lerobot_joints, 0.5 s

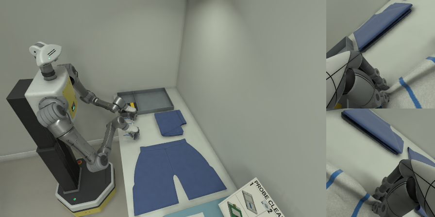R joints 25 23 -69 107 -6 -86 80, 507 -31 16, 1 0 -100, 100 -5 1, 0, tips 16 36 133, 24 51 134, 7 53 134, -11 52 132. L joints 5 26 -39 113 -2 -71 45, 520 184 17, 2 0 -100, -100 5 -2, 0, tips 16 -37 135, 25 -52 135, 7 -53 135, -11 -51 132. Torso joints 827. Base. Camera 439 -1007 1159, 23 73 -65, 97 -24 6
{"right_j1.pos": 25.0, "right_j2.pos": 22.6, "right_j3.pos": -68.6, "right_j4.pos": 106.6, "right_j5.pos": -6.2, "right_j6.pos": -85.6, "right_j7.pos": 80.3, "right_grip.pos": 0, "right_thumb_x.pos": 16.1, "right_thumb_y.pos": 35.5, "right_thumb_z.pos": 133.4, "right_index_x.pos": 24.4, "right_index_y.pos": 51.0, "right_index_z.pos": 134.5, "right_middle_x.pos": 6.8, "right_middle_y.pos": 52.7, "right_middle_z.pos": 134.5, "right_ring_x.pos": -11.2, "right_ring_y.pos": 51.6, "right_ring_z.pos": 131.6, "left_j1.pos": 5.3, "left_j2.pos": 26.3, "left_j3.pos": -38.7, "left_j4.pos": 113.1, "left_j5.pos": -2.4, "left_j6.pos": -71.3, "left_j7.pos": 45.1, "left_grip.pos": 0, "left_thumb_x.pos": 16.3, "left_thumb_y.pos": -37.2, "left_thumb_z.pos": 134.6, "left_index_x.pos": 25.2, "left_index_y.pos": -52.0, "left_index_z.pos": 134.9, "left_middle_x.pos": 7.0, "left_middle_y.pos": -53.0, "left_middle_z.pos": 135.1, "left_ring_x.pos": -11.3, "left_ring_y.pos": -51.3, "left_ring_z.pos": 131.5, "t1.pos": 826.8, "forward.pos": 0.0, "left.pos": 0.0, "turn_left.pos": 0.0}

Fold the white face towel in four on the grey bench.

{"right_j1.pos": 25.9, "right_j2.pos": 23.1, "right_j3.pos": -68.5, "right_j4.pos": 109.4, "right_j5.pos": -5.6, "right_j6.pos": -88.3, "right_j7.pos": 80.2, "right_grip.pos": 0, "right_thumb_x.pos": 19.3, "right_thumb_y.pos": 63.2, "right_thumb_z.pos": 123.4, "right_index_x.pos": 20.7, "right_index_y.pos": 36.8, "right_index_z.pos": 127.6, "right_middle_x.pos": 5.2, "right_middle_y.pos": 43.2, "right_middle_z.pos": 130.9, "right_ring_x.pos": -11.2, "right_ring_y.pos": 51.5, "right_ring_z.pos": 131.7, "left_j1.pos": 5.7, "left_j2.pos": 26.7, "left_j3.pos": -38.2, "left_j4.pos": 116.1, "left_j5.pos": -1.7, "left_j6.pos": -74.3, "left_j7.pos": 44.7, "left_grip.pos": 0, "left_thumb_x.pos": 19.4, "left_thumb_y.pos": -66.7, "left_thumb_z.pos": 122.6, "left_index_x.pos": 20.0, "left_index_y.pos": -36.2, "left_index_z.pos": 127.9, "left_middle_x.pos": 5.8, "left_middle_y.pos": -43.9, "left_middle_z.pos": 131.2, "left_ring_x.pos": -11.3, "left_ring_y.pos": -51.2, "left_ring_z.pos": 131.5, "t1.pos": 826.3, "forward.pos": -0.1, "left.pos": 0.1, "turn_left.pos": 0.0}
